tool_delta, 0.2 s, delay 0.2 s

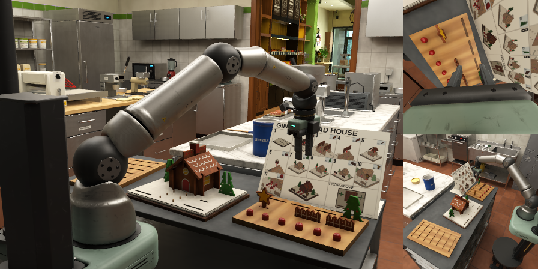R 335 317 1240, 6 100 7, 77 -9 63, 41. Base. Camera 525, 0 20 98, 100 -1 0

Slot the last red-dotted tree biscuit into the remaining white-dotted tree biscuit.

R408525543498501476500 B500500500
